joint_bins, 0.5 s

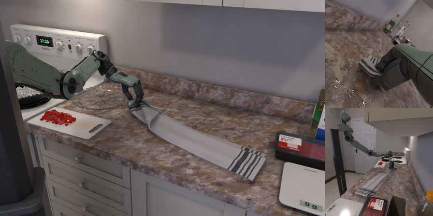R joints 28 49 46 -51 -96 88, 606 -473 963, -12 -20 -97, -50 -83 24, 7, tips 20 42 149, 28 69 151, 5 67 150, -16 67 145. Torso joints 684. Camera -611 -224 1518, 86 -27 -43, -30 -96 1

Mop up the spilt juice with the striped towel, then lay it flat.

123 120 157 138 120 108 36 127 127 127 128 131 127 128 131 128 128 130 128 128
